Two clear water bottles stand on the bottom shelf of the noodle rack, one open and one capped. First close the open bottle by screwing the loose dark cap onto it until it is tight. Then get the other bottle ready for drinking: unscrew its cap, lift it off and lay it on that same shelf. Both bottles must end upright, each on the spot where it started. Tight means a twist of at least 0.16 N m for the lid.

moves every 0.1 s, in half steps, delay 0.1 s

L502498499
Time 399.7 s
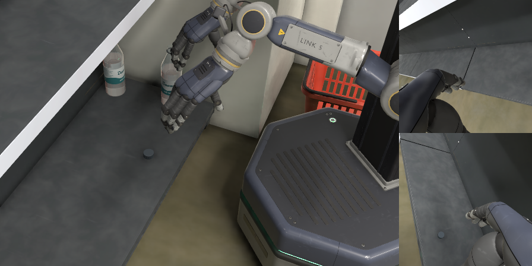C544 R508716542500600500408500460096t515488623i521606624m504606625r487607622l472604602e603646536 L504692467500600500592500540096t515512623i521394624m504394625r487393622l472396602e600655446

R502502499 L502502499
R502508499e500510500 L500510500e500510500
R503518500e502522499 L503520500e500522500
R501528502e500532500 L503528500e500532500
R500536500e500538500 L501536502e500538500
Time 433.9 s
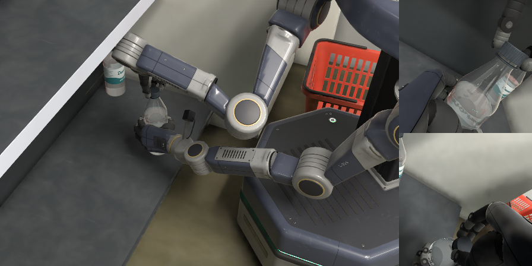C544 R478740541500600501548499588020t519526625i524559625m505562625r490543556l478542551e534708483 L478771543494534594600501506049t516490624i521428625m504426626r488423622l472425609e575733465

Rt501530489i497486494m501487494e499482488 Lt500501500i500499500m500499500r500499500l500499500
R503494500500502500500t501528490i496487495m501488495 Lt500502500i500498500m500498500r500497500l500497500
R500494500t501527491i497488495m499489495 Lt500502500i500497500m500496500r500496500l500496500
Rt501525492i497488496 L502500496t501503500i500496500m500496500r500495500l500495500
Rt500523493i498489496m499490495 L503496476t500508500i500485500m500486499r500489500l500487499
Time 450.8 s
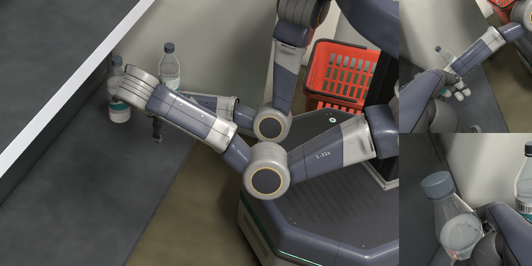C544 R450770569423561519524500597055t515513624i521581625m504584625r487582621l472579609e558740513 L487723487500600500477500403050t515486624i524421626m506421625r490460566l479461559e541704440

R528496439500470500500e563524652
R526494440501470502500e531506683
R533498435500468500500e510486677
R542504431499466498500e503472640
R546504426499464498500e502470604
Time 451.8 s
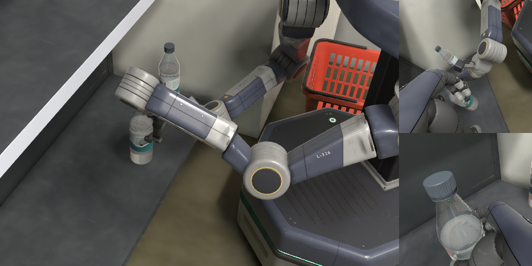C544 R470771528426560471463500593054t515513624i520581625m504584625r487582621l472579609e571737573 L487723487500600500477500403050t515486624i524421626m506421625r490460566l479461559e541704440

R538500429500480500500t501538489i500478496r501494500e488500501 L497500520
R531500439500484500500e490504492 L494504536
R526500450e492508486 L492508552
R521498463e493510483 L488512560
R511498480 L487518561
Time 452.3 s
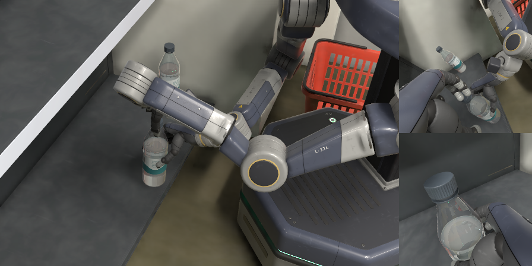C544 R481771508432560459448500585054t513513624i521580625m504584626r487583622l472579609e568737572 L485724496500600500477500403050t515486624i524421626m506421626r490460566l479461559e540701446

R504498495500498500500 L486522556
L490524541
Rt504539489 L494522526
L499512513
L501502504
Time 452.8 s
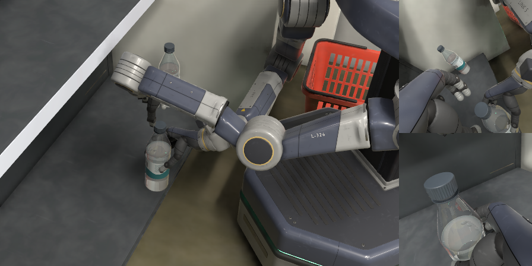C544 R481772507432560458447500585054t513513624i521580625m504584626r487583622l472579609e568738572 L482731508501600500477500403050t515486624i524421626m506421626r490460566l479461559e539697453

hold
R500496500 L502498499
L503500498
R503496500500500497500 L509508499
R506496501t505539489m500487497 L514516500
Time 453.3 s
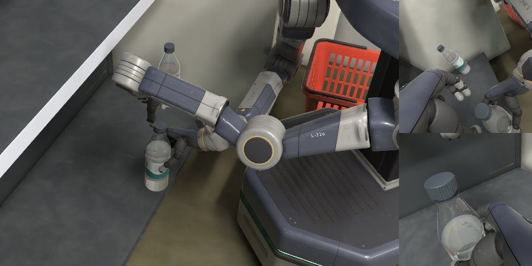C544 R481771507432560458447500585054t513513624i521580625m504584626r487583622l472579609e568738572 L482731508500600500477500403050t515486624i524421626m506421626r490460566l479461559e539698453

R506496501501500494500 L513524501
R507496500501500494500 L507528500
R507494500501500494500 L503526500
L502522499
R503498500 L502516499
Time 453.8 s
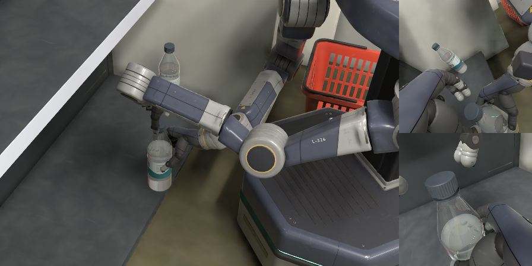C544 R483771507435564458447502585054t514513624i521581625m504584625r487582622l472579609e568738572 L484738508500600500477500403050t515486624i524421626m506421626r490460566l479461559e541703452

L502510499
L500504500
hold
hold
L503498500t500498500i500502500m500502500
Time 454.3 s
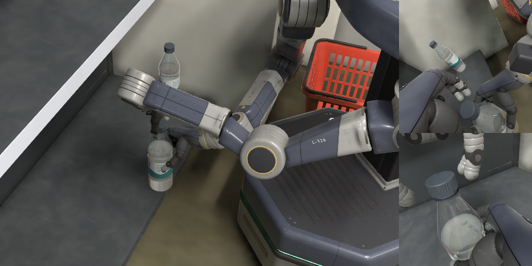C544 R483772507435564458447502585054t515513624i521581625m504584625r487582622l472579609e569738572 L484740508500600500477500403050t515486624i524421626m506421626r490460566l479461559e542703452

L504498502t500495500i500505500m500505500
Li500505500m500505500
Lt500495500i500506500m500505500
Lt500496500i500506500m500505500
Lt500496500i500506500m500505500
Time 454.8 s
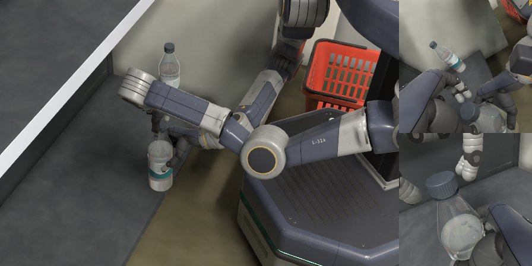C544 R483772507435564458447502585054t515513624i521581625m504584625r487582622l472579609e569738572 L484740508500600500477500403039t515481624i524427626m506426625r490460566l479461559e542704452

Lt499496500i500506500m500505500
L500498500t499496500i500506500m500505500
Lt500496500i500506500m500505500
Lt500495500i500506500m500505500
Lt501500500i500502500m500506500
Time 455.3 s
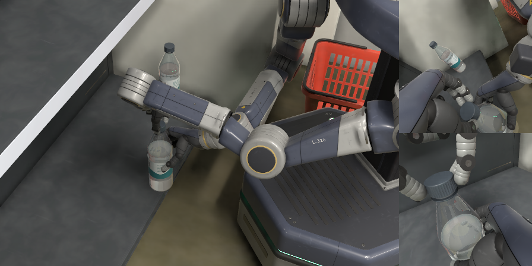C544 R483772507435564458447502585054t514513624i521581625m504584625r487582622l472579609e569738572 L484740509500600500477500403027t515476625i524435626m506434626r490460566l479461559e542703452

Lt501488497i499506498m500505498r500500499
Lt502475492i498512495m500510495r500500497l500500497
Lt503470490i498514495m499512494l501500497
L502498499500498500500r500500497
L502498499500484500500t502471490i497514495m499514494r500500497l501499498
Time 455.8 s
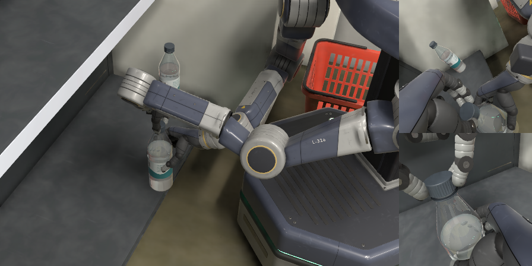C544 R483771507435564458447502585054t515513624i521581625m504584625r487582622l472579609e569738572 L484741509500600500477500403022t515473624i524438625m506435625r490460564l479461557e542704452

L500496500500470500500i497515495m500515494r500500497l501500498
L500496500500464500500t504470489m500515493r500500497l500500498
L500498500501462502500t506467488i498515495m500516493r500500497l500500498
L500498500501462502500t508464485i497516494m499518491l500500498
L500498500500464500500t510463484m498520491r500499497l500499498
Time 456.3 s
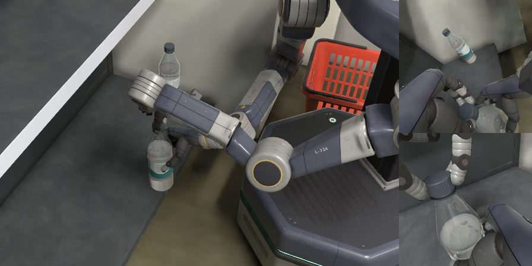C544 R483771507436564458447502585054t515513624i521581625m504584625r487582622l472579609e569737572 L484740509500600500503500400021t510473624i524440625m507435626r490460560l479460554e546711449

L500498500500462500500t512463484l500499498
L500496500498460501500t514463484m499520490
L499496498498460501500t517463484m500521490r499499499l500499499
L499496498500460500500
L499496498500462500500t521463484r499499499
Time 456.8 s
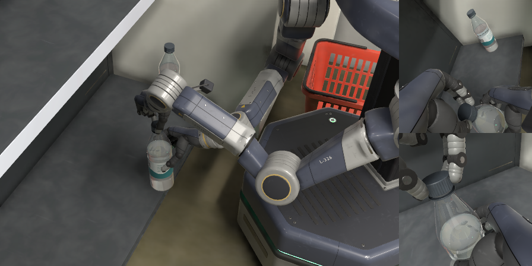C544 R483771507436564458447502584054t515513624i521581625m504584625r487582622l472579609e569737572 L484740509500600500537500407019t504472623i524442625m507434626r490459557l479459551e551719447

L500496500498466501500
L500496500498478501500
Lt509468485i498512495m499525488r500498499
Lt497484493i498513496m500511496
Rt509541489i499482496 Lt498483492i498516494m500508497
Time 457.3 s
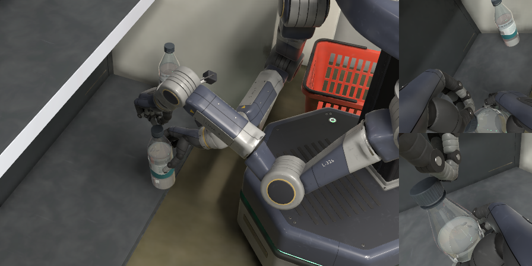C544 R483771506436564458447501585054t510512624i522579625m505583625r488583622l472579609e568738572 L483740509500600500558500419000t522453618i523444624m505448621r490458556l478459551e554722448

L502498496500500500500
R500496503t511541489m499489498r501494499 L502498496t500480490i496519492m500510495
Lm500511495
Li494516494
L503490498t500490494i493510495m497507496r500501501l500500501e494494495
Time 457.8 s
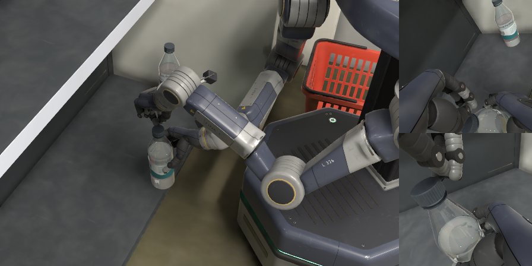C544 R483771506435564459447501585054t511512624i522578625m505583625r488583621l472579609e568738572 L483740509500600501558501419000t519449618i528450624m508449622r490457556l478459551e554722448

Rt511541489r500494500 L504478499t498511503i496494500m498491501r500500503
L503478500500512500500t497531506i497477501m499477503r500501506l500501505
L502488499500530500500t498535506i500476501m501473503r500502506l501502507
Rt504539489i499478496m500488498r500495500 L502494496497550500500t498529504i500480501m500478502r500501504
L502494496500566500500i499489500r500500502
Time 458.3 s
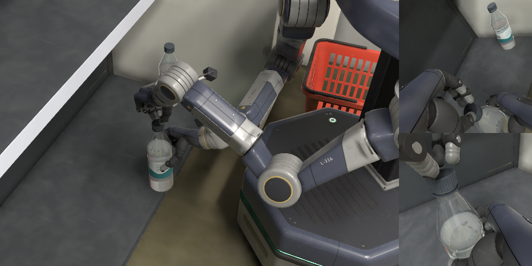C544 R483772507435564459447502585054t519513624i521581625m503583625r488581621l472579609e568738572 L483736509500600500550500413027t516472624i525431625m507430625r490458561l478460555e551719447

Rt501538489r500495499 L501492494500576500500m499497500r500500502l500500502
L501492494500578500500r500500502
L502492496502566499500
Rt500539489 L503494498502550499500r500500501
L502496499501530502500r500501501
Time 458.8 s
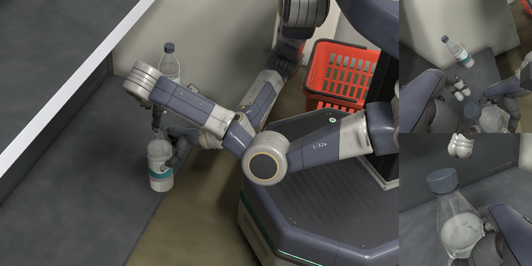C544 R483771507435564458447502585054t519513624i520581625m503583625r487580621l472579609e569738572 L484735508501600500486500401051t515486624i524420625m506420625r490459565l478461560e542704450

Rt499538489i501478496
Lr500501501
L502498499
hold
R501496502 L500504503
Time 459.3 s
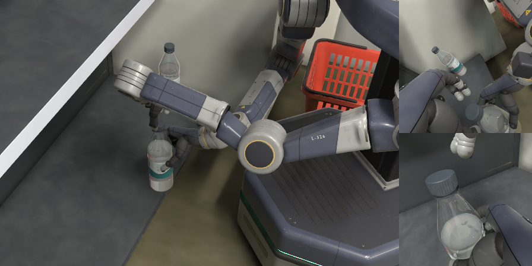C544 R483771507435564458447502585054t516513624i521581625m503584625r487581621l472579609e569738572 L484735508500600500473500404051t515486624i524420625m506420625r490460566l478461560e540700452

R501496504503500500500t500538489 L496512508
R499496506504500502500 L495518511
R498496504504500502500 L497522507
R500496503504500502500 L500520503
R500496503504502502500 L501516502
